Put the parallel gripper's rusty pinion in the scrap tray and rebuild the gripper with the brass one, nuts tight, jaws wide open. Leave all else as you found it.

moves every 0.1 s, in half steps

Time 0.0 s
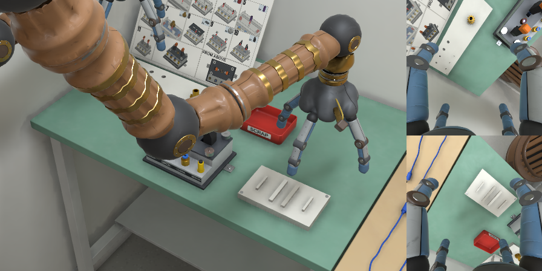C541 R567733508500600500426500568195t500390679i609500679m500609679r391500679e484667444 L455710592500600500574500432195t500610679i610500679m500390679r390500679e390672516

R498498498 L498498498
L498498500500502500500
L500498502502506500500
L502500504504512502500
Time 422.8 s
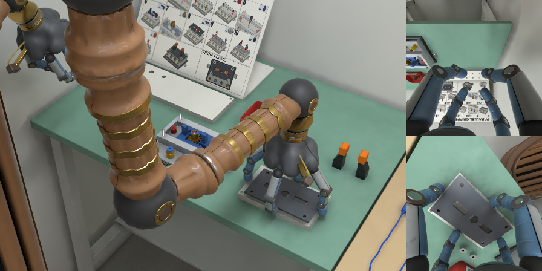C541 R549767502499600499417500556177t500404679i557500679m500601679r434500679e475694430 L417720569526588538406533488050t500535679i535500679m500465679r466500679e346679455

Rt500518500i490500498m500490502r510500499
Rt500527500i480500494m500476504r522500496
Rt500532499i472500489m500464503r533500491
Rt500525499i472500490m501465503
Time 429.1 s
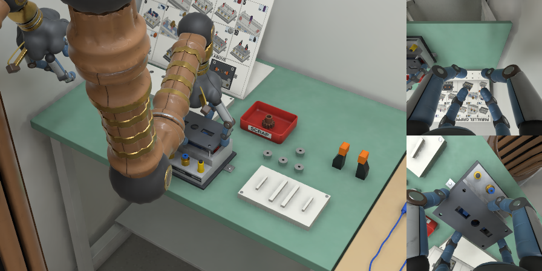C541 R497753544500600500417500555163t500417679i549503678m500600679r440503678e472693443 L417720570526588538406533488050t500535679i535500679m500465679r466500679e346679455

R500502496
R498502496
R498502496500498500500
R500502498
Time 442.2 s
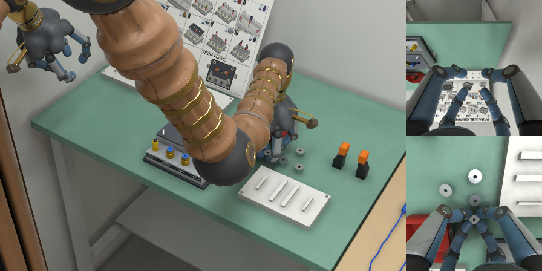C541 R543771542500600499402500481018t500480677i519500677m500518678r482500678e509684445 L417720569526588538406533488050t500535679i535500679m500465679r466500679e345678455

Re535486495
Re537484495
Ri485498492e539482496
Re538482498
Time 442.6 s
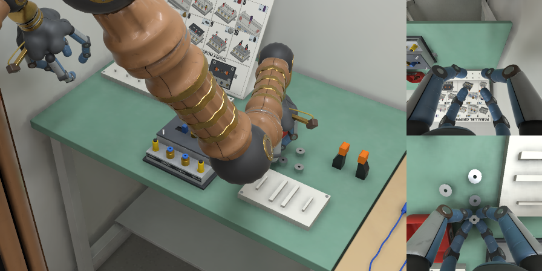C541 R543771542500600499402500481018t500480677i519500678m500518677r482500678e517681444 L417720569526588538406533488050t500535679i535500679m500465679r466500679e345678455

Re538480500
Re540478500
Re540476502
Re538476502
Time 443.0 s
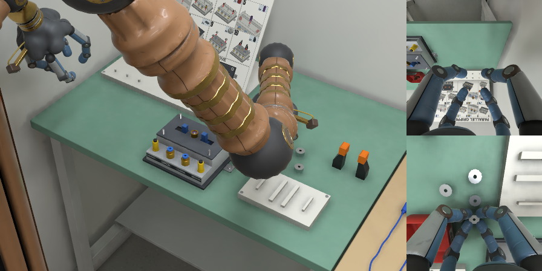C541 R543771542500600499402500481018t500480677i519499678m501518677r482500677e525677443 L417720569526588538406533488050t500535679i535500679m500465679r466500679e345678455

R500488500
R498478500
R494462497500498500500
R492448495500496500500
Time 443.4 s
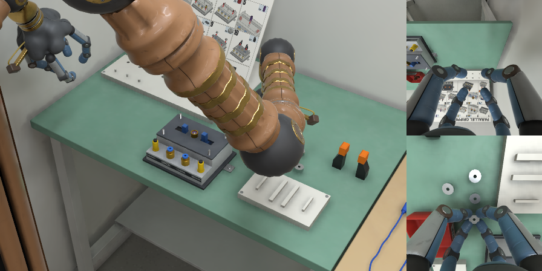C541 R542767542500600499402500480018t500480677i519499678m501518677r482500677e528675441 L417720569526588538406533488050t500535679i535500679m500465679r466500679e345678455

R485436493500488500500e519490486
R477434490500480502500
R473436487498474502500
R469444485498472500500
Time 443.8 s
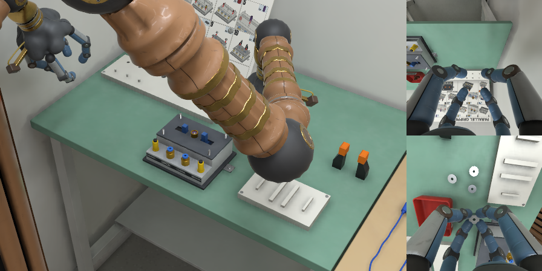C541 R539755541500600500405500470018t500480677i519499678m501518677r482500677e532673437 L417720569526588538406533488050t500535679i535500679m500465679r466500679e345678455

R459464482498470500500
R454484480498468502500
R450494481498466502500
R450498481500466500500
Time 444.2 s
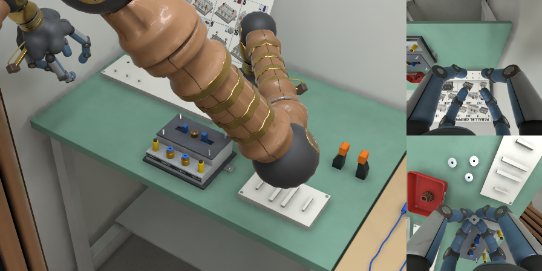C541 R530748537500600499414500448018t500480677i519499678m501518677r482500677e533673433 L417720569526588538406533488050t500535679i535500679m500465679r466500679e345678455

R450500481500466500500m499487493r515500492
R452498481500466502500
R451496483500466502500
R449496483498468500500
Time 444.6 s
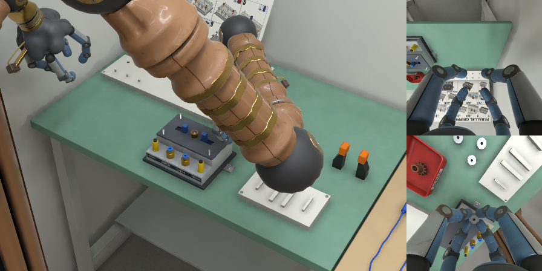C541 R520748533501600500431500428018t500480677i519499678m501518677r482499678e534672430 L417720569526588538406533488050t500535679i535500679m500465679r466500679e345678455

R450498481498468500500
R452498481500468502500
R457502484500470502500
R463510487500476500500
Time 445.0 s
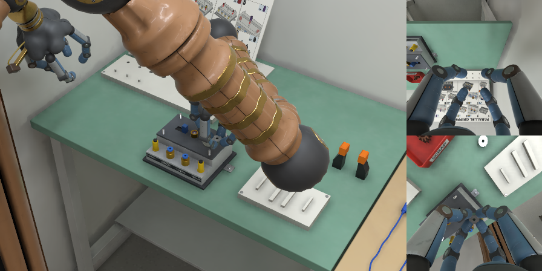C541 R508748529501600500453500412018t500480677i519499678m501518677r482499678e536671430 L417720569526588538406533488050t500535679i535500679m500465679r466500679e345678455

R477516492500486500500
R492518497
hold
R498502498500500502500
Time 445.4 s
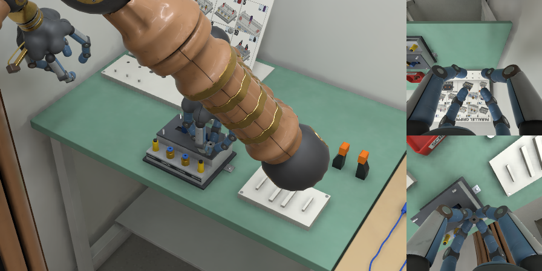C541 R505752528501600500459500409018t500480677i519499678m501518677r482499678e536671430 L417720569526588538406533488050t500535679i535500679m500465679r466500679e346678455

hold
hold
hold
hold
R496500500
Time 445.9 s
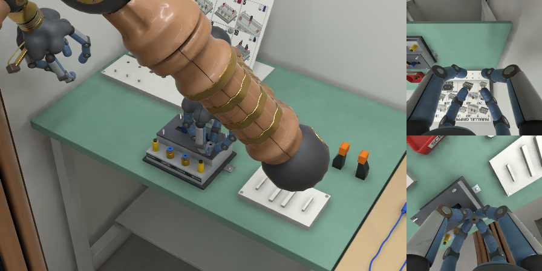C541 R505752528500600500459500409018t500480677i519499678m501518677r482499678e536671430 L417720569526588538406533488050t500535679i535500679m500465679r466500679e346678455

hold
R496500500
R498502500
R498502498m498487493r515501491
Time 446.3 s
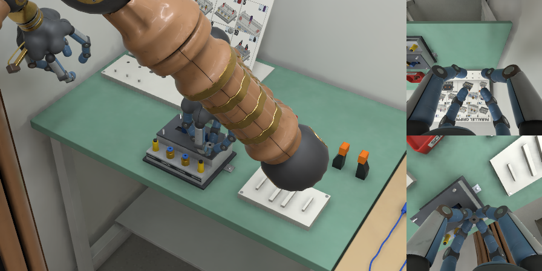C541 R505752528500600500459500409018t500480677i519499678m501518677r482499678e536671430 L417720569526588538406533488050t500535679i535500679m500465679r466500679e346678455

R498502498
R498504498
R498506498
R498504498
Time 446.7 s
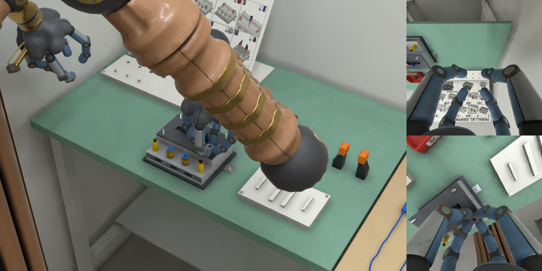C541 R505754528500600500459500409018t500480677i519499678m500518677r482499677e536671430 L417720569526588538406533488050t500535679i535500679m500465679r466500679e346678455

R500504498
R500506498
R498506498
R498504498
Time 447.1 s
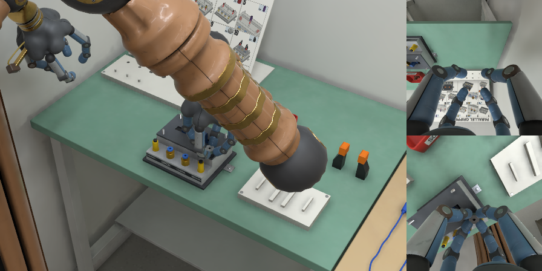C541 R505755528500600500459500409018t500480677i519499678m500518677r482499677e535671430 L417720569526588538406533488050t500535679i535500679m500465679r466500679e346678455

R500502498
R500502498
R500504498e494506501
hold
